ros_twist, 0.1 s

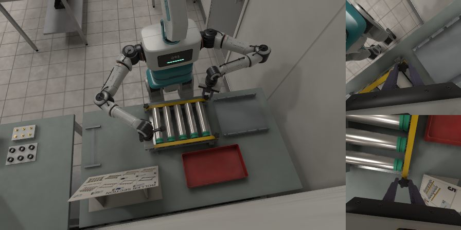R 526 -255 961, 0 0 -100, 100 -9 0, 35. L 303 171 961, 0 0 -100, 56 83 0, 34. Base. Camera 915 -217 2127, -42 11 -90, 26 96 -1

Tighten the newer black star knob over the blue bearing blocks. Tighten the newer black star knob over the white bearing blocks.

right_twist: {linear: {x: 0.000, y: 0.000, z: 0.000}, angular: {x: 0.00, y: 0.00, z: 0.00}}
right_gripper: {position: 0.000}
left_twist: {linear: {x: 0.000, y: 0.000, z: 0.000}, angular: {x: 0.00, y: 0.00, z: 0.00}}
left_gripper: {position: 0.000}
cmd_vel: {linear: {x: 0.000, y: 0.000}, angular: {z: 0.00}}
